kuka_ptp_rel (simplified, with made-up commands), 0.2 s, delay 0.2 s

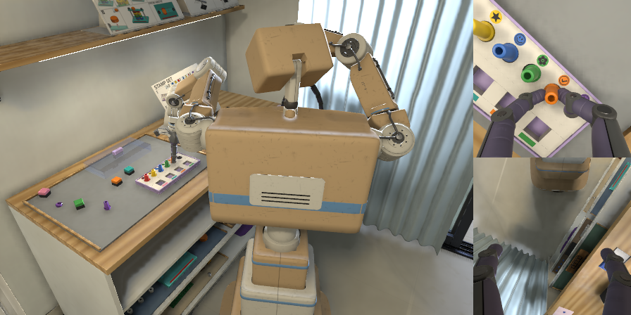R joints 139 -15 -121 56 -85 60 61, 407 -51 1080, 0 0 -100, 0 100 0, 126, tips 0 -74 146, 0 74 147. L joints 113 -4 128 97 42 20 16, 372 490 820, -8 16 -98, 94 35 -2, 11, tips 0 14 145, 0 -14 146. Torso joints 432. Base. Camera -800 24 1600, 83 13 -54, 14 -99 -2

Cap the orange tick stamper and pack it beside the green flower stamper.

L: GRIP(15.0)
L: SET_thumb({thumb_x 0.0, thumb_y 9.1, thumb_z 2.0})
L: SET_index({index_x 0.0, index_y -12.3, index_z 3.2})
